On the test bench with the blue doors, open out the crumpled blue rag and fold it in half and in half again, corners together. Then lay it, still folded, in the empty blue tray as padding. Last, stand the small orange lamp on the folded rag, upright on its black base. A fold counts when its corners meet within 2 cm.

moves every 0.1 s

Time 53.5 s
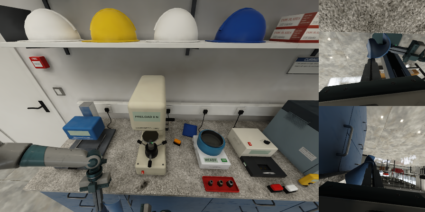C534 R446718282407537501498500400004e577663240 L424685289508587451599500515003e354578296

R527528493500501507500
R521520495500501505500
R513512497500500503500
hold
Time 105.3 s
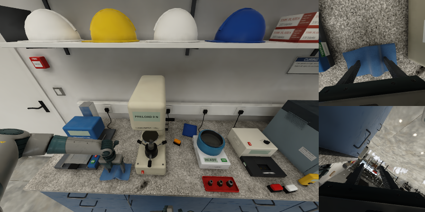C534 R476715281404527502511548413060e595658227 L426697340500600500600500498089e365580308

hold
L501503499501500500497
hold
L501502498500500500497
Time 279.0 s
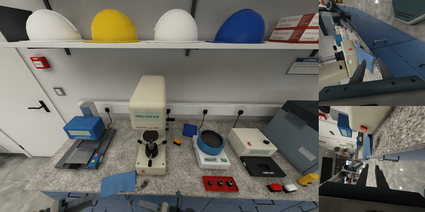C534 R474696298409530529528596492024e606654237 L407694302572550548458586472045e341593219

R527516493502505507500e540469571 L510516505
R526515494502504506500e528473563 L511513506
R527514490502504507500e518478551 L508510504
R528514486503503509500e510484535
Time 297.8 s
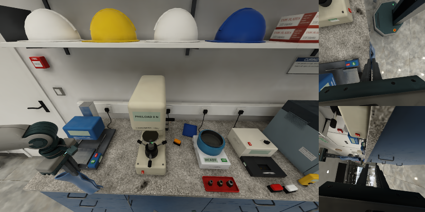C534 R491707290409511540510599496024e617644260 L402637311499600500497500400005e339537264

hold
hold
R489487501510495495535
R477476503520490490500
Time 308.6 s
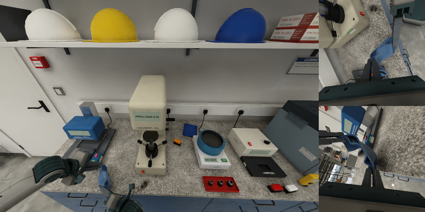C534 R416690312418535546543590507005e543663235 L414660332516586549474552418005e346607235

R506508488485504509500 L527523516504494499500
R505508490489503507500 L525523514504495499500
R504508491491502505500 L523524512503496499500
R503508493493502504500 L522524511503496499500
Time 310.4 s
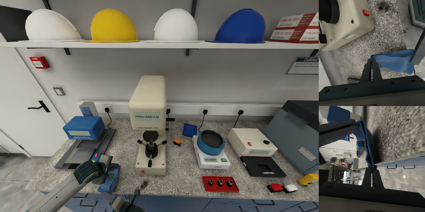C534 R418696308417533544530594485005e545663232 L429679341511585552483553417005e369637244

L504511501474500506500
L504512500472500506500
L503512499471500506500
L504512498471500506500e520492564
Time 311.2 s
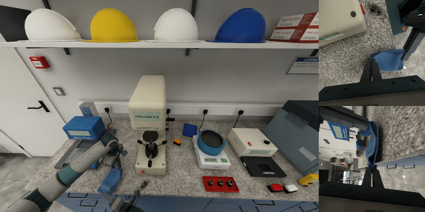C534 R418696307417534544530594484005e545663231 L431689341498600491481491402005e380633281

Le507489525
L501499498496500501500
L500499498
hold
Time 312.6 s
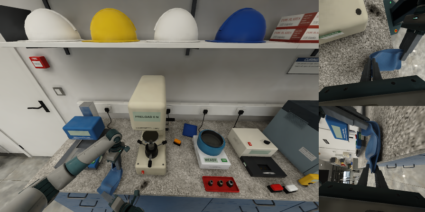C534 R418696307417534543530594483020e545663231 L431689341496598481481481404005e382630287

R501499499500500500480
hold
hold
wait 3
L500497498501500500500
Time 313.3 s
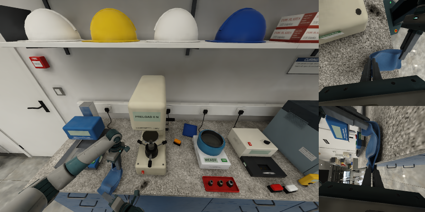C534 R418696307417534543530594484005e545663231 L431689341496598481481481404005e382630287

L499490494507500499500e482492490
L498483490514500498500e468485481
R501499499 L497476486519500496500e460482471
L497474483521500495500
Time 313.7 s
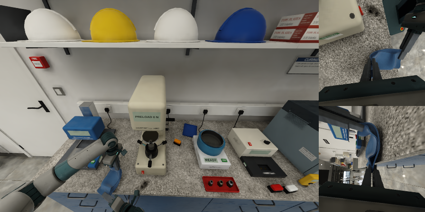C534 R418696307417534543530594484005e545663231 L430685338498600496481496402005e374627282

L497473482522500495500
L497475482524500495500
L497478482525500495500
L496482481527499495500e466488439
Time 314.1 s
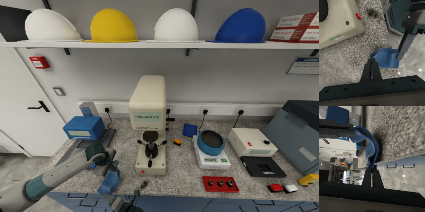C534 R418696307417534543530594483005e545663231 L429678334503598518482518403005e363623269

L495486480528499495500e469488433
L494488480528498495500e471486430
L494489480529498495500
L495490481527499495500
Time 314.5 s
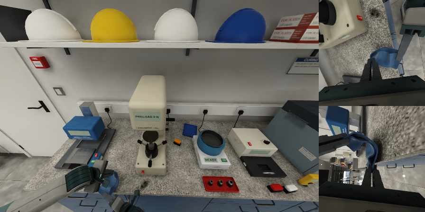C534 R418696307417534543530594484005e545663232 L427674328507587549486550415005e354619248

L497493485519500496500
L499495491511500498500
hold
hold
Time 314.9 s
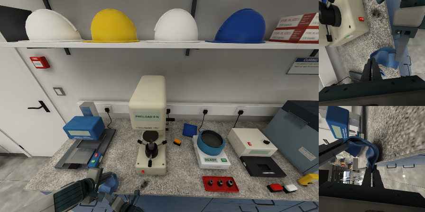C534 R418696308417534543530594483005e545663232 L426673325510579560487561422005e350615237

L501499500501500500500
hold
hold
R501499499500500500521
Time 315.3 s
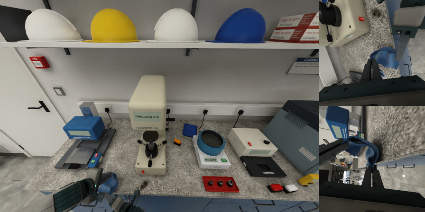C534 R418696308417534543530594484006e545663232 L426673325510579561487561422005e350615237

hold
hold
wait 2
R501500499
R500500498
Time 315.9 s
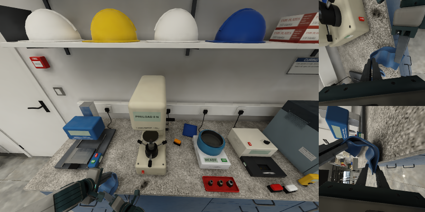C534 R418697308417534543530594483026e545663232 L426673325510579560487561422005e350615237

R498501494
R496500490
R494500486
R493499484
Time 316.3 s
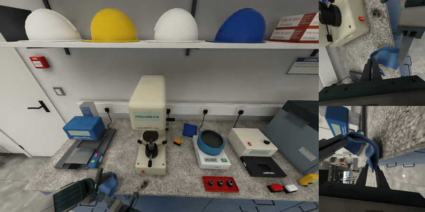C534 R417697305417534543530594483026e544663230 L426673325510579560487561422005e350615236

R492499483
R492499484
R495499488
hold
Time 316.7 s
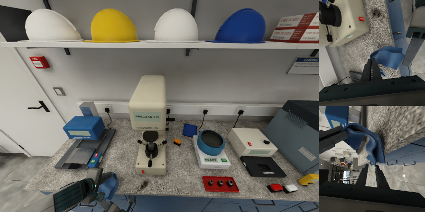C534 R415697301417534543530594483026e542662225 L426673325510579560487561422005e350615237

hold
hold
R501500499
R502501501
R503502504
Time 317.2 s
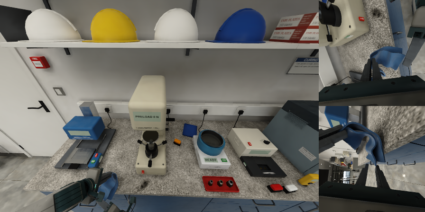C534 R415697300417534543530594483026e541662225 L426673325510579560487561422005e350615237

R506502507
R507501509
R506500507
hold
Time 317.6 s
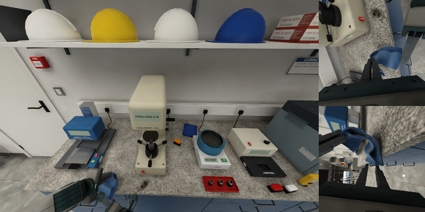C534 R416698303417534543530594483026e543663227 L426673325510579560487561422005e350615237

R502498501
hold
hold
hold
R501499499500500500474
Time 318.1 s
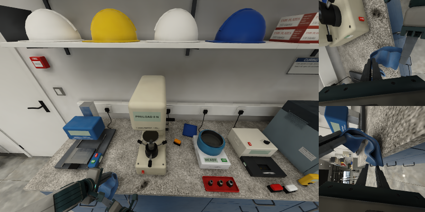C534 R416698303417534543530594483026e543663228 L426673325510579560487561422005e350615237

hold
hold
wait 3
R501499499
R502496499
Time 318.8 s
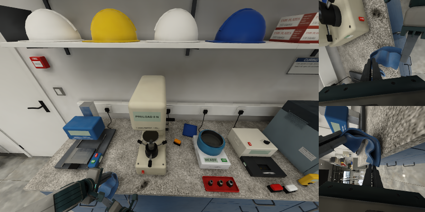C534 R416698303417534543530594484003e543663228 L426673325510579560487561422005e350615237

R504492499
R506490499
R508490499
R511493498
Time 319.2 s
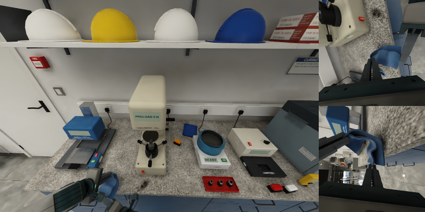C534 R418695303417535543530594483003e544663227 L426673325510579560487561422005e350615237

R513495497
R514498496
R514498496
R513498496
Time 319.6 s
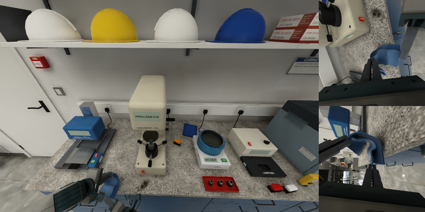C534 R421695302417534543530594483003e548663226 L426673325510579560487561422005e350615237

R513499496
R510499497 L501499499
hold
R503499498
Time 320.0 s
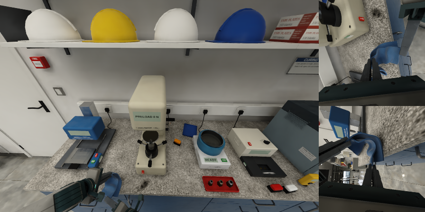C534 R424694302417534543530594483003e551664225 L426673325510579560487561422005e350615237

hold
R501499499501500500500
R501499499
hold
R501499499501499500500 L501498499500500500500
R501496501507494497500 L497493500495499501500
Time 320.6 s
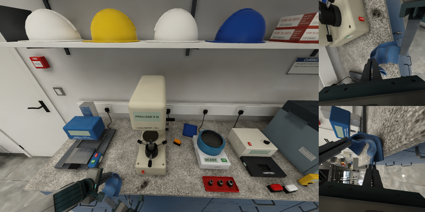C534 R425694302417534543530594484003e551664225 L426673325510579560487561422005e350615237

R502493503513489494500 L493486500489498501500
R503491504518485491500 L490481500483497502500
R503490505520483490500 L489479500480497502500
R503490504521482489500 L488478499479497502500
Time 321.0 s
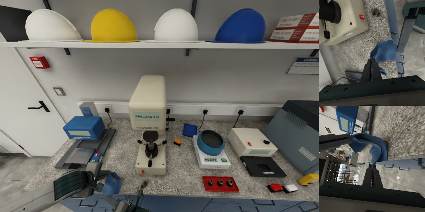C534 R425692303414534538538592503003e557664236 L423669325507587549489549414005e349612245

R502489504522481489500e526493565 L488477497479497502500
R503489503522481489500e525490567 L488477497479497502500
R503489504522481489500 L488476497479497502500
R503489504522481489500 L488476497479497502500
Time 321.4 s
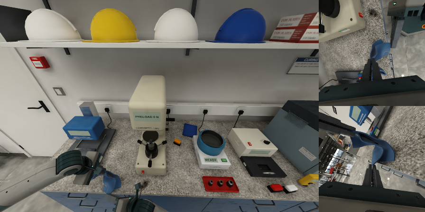C534 R426689304412537529545583533003e565662254 L419662325504596529491529405005e349608256

R503489504521481489500 L488476495480497502500
R503488503521481489500 L488476494482497502500e502488529
R503487503521481489500 L488476492485497502500e499481525
R503487502522481489500 L487476491488498502500e495477518
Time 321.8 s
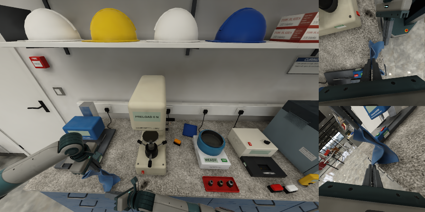C534 R426686305411542520545567559003e569656273 L415655323502600509494509401005e349604265

R503487502522481489500 L487476490491498501500e490472510
R502486502522481489500 L487476489493499500500e487468504
R502486502521482489500 L486477487494499500500e487469499
R501485502521482489500 L486477486494499500500
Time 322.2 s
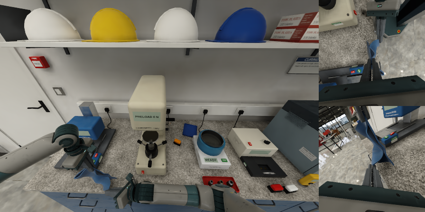C534 R426682306413548514538545581003e570646291 L411648320501600501496501400005e345595267

R502485501521482489500 L486477486494499501500
R502485502522481489500 L487477486495499501500
R502485502522481489500 L486477486495499501500
R502484502522481489500 L487477486495499500500
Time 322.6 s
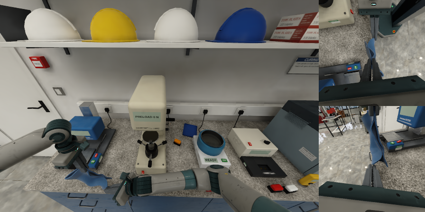C534 R427677307417555509524520595003e567634306 L406641316500600495497495400005e343588265

R502485502520482489500 L487478486494499500500e492479494
R502489501515487492500 L491484489e495484497
Le498490500
R502497499
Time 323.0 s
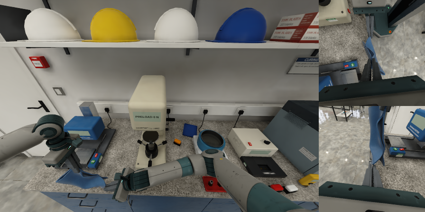C534 R427674308421561507510501600003e564623317 L403636313500600491497491400005e341582263

hold
L501498499
hold
hold
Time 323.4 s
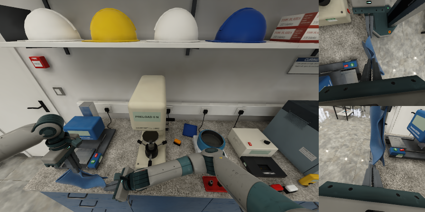C534 R427673308421562507509500600003e563622318 L402635313500600490497490401005e340582263

hold
hold
hold
hold
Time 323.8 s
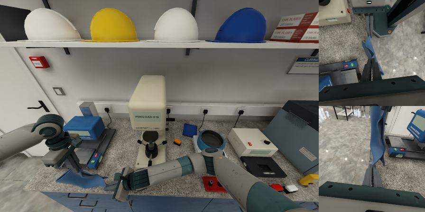C534 R427673308421562507509500600003e563622318 L402635313500600490497490401005e340582263

hold
hold
hold
hold
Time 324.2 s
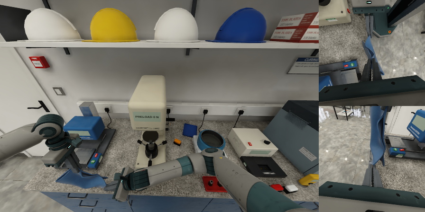C534 R427673308421562507509500600003e563622318 L402635313500600490497490401005e340582263

hold
L501499498499500501500
R499501500500500501500
R496504501501501503500
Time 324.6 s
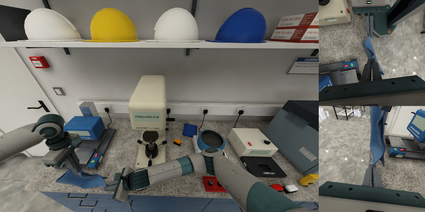C534 R427674308421561507509500600003e563622318 L402635313500599490497490401005e340582264

R493507502501501505500
R491509502501501506500 L501499499500500500500
R491509503501501507500
R491510503501502507500
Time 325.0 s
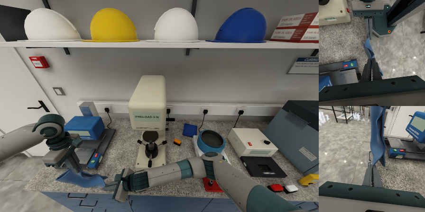C534 R424676309418557508510500600003e563626314 L402635313500599490497490401005e340582264

R492510503501502507500
R492510503501502506500
R491510503501502506500
R491509503501501506500
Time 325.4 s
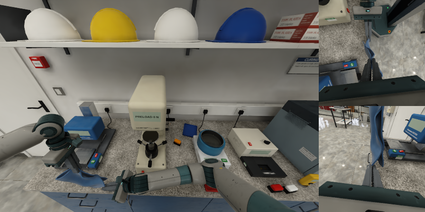C534 R421680310415551510512500599003e563632309 L402635313500599490497490401005e340582264

R493508503501501505500
R496505501501501504500
hold
hold
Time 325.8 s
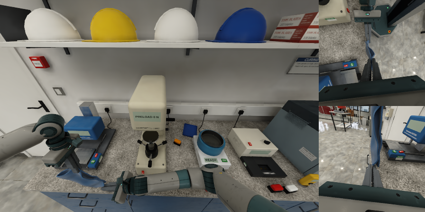C534 R419682311412547511513500599003e562636305 L402635313500599490497490401005e341582264

hold
hold
hold
hold
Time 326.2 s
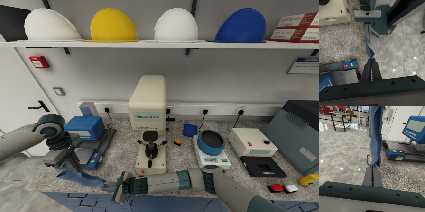C534 R419682311412547511513500599003e562636305 L402635313500599490497490401005e340582264

hold
hold
hold
hold
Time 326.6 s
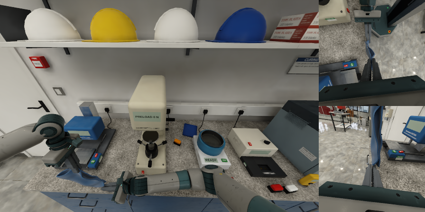C534 R419682311412547511513500599003e562636305 L402635313500599490497490401005e340582264

hold
hold
hold
hold
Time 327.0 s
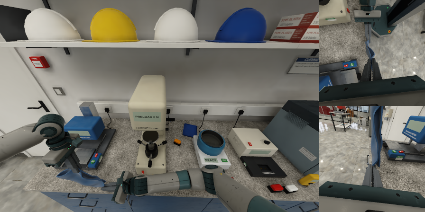C534 R419682311412547511513500599003e562636305 L402635313500599490497490401005e340582264

hold
hold
hold
hold
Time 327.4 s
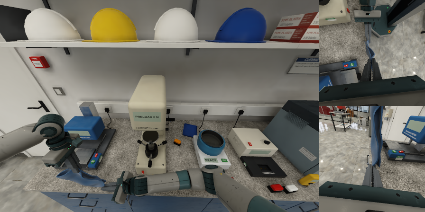C534 R419682311412547511513500599003e562636305 L402635313500599490497490401005e340582264

hold
hold
hold
hold
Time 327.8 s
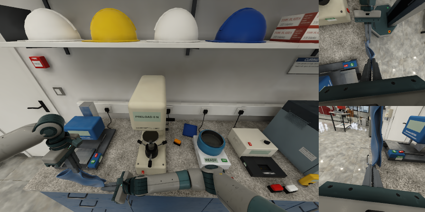C534 R419682311412547511513500599003e562636305 L402635313500599490497490401005e340582264

hold
R501499499500500500510
R501499499500500500509
hold
